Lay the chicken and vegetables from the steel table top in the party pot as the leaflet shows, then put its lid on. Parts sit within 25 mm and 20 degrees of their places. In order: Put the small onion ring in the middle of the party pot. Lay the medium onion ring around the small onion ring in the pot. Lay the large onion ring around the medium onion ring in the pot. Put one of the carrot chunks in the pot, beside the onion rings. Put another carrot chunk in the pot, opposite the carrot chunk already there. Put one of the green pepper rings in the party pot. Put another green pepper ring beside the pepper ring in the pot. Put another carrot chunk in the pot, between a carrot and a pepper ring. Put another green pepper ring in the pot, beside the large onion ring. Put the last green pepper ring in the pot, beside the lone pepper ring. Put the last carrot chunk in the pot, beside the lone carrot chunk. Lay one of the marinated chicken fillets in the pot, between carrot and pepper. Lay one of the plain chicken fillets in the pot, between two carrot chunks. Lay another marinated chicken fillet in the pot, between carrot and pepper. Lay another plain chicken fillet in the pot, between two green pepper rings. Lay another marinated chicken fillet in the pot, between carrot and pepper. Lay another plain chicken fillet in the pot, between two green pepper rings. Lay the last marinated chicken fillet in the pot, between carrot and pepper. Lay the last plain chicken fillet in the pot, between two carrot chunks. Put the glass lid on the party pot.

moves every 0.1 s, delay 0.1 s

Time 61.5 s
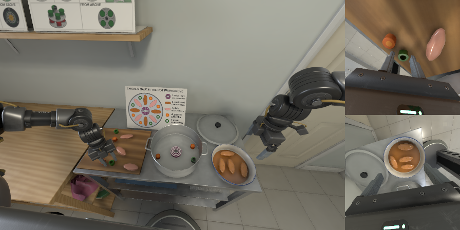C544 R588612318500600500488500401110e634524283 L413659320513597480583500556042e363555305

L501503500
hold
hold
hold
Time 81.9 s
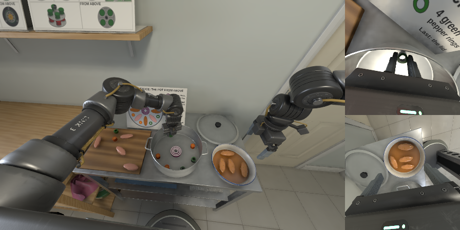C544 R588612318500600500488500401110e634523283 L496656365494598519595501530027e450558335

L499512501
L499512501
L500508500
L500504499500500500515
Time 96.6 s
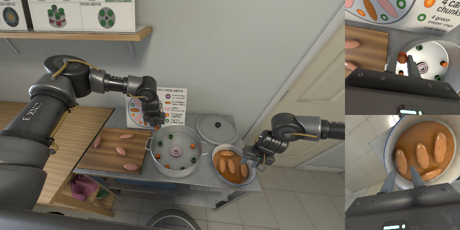C544 R597652313500600500407500536041e639551284 L479634362503598519598501482026e423541335

R500507500 L549518502500511499500
L548520502500510500500
L548522502501510500500
R500500499 L546523501501510499500
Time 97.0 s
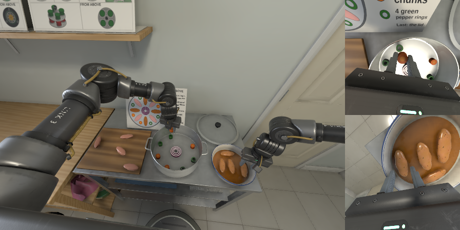C544 R597656313500600500408500538041e639554284 L500641363506598518594500466026e443547336

L536525501501508499500
L524524502501506500500
L512521502
L503517502500501500500
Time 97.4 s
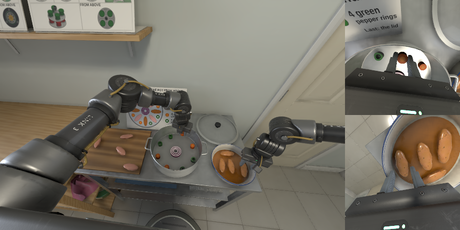C544 R596656313500600500408500538041e639554285 L516652363508598518589501454026e458556334

L499509501
hold
hold
hold
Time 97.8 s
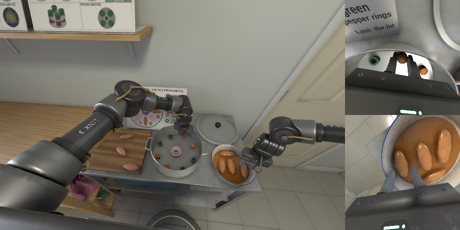C544 R597656313500600500408500538041e639554284 L517656364509598518588501453026e460560333

L500500500
hold
R499503500500499500500 L500502500
R499509500 L500506500
R499514500500499500500 L501510499
R499516501500499500500 L500512499
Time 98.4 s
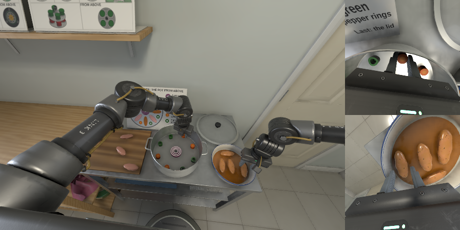C544 R596658313500600500407500537041e639555285 L517658364509598518589501454026e460561333

R499513501 L499511499
R498509500 L500507499
R499505499500500500487 L500503500500500500514
R500502499 L500502500500500500508
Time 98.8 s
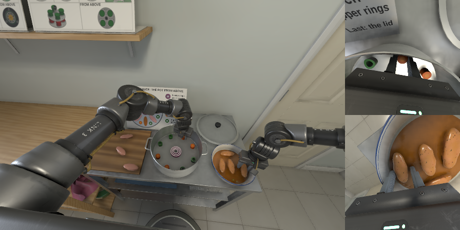C544 R596663313500600500407500536041e638558286 L517662363509598518589501453026e461564332

L500501499
hold
L498493500e497491501
R500500500500500500492 L496481500
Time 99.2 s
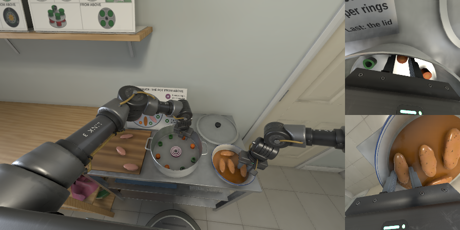C544 R596664313500600500407500536033e638559286 L517663363509598518588501453034e461564332

R500496500 L490468500500502500500
R500488501 L479461500499507501500
R494480502 L471457501498511501514
R483476502500499500500 L466459502497514501500
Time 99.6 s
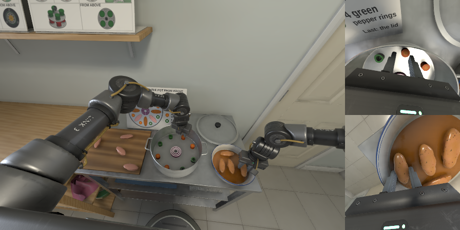C544 R596662313500600500407500536033e638558286 L512651363509598517586501450034e454554334

R470476501500498500500e486485518 L460465502497515502500
R459477502500497500500e476485527 L453473501497516502500e478482502
R452478502500496500500e468486532 L448483500497516502500e455478498
R449478503500496500500 L444492500497517502500
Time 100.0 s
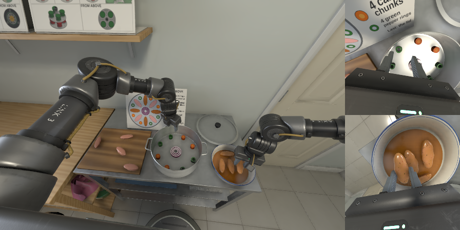C544 R585652314500600501406500534033e632552293 L496636364509599512574501432048e438541336

R448479504500496500500 L442500500497517502500
R449481502499496500500 L443505500497517503500
R448482502499495500500 L444508501498517503500
R446482502500495500500e449485527 L445511501498517503500
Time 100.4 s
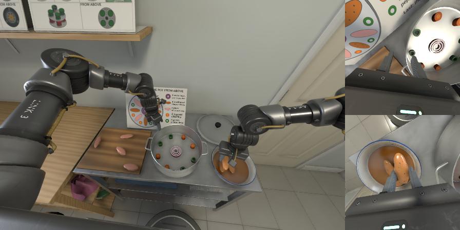C544 R563643315500600500404500529033e616546306 L472635364508600506554501416048e419536334

R444483502500495500500e448485524 L445513502498517503500
R443484502500495500500e446488520 L447514504499516503500e470510493
R444488502500496500500e447492516 L449516503499515504500e469517493
R446493504500496501500e448495513 L449519501499515504500e470520491
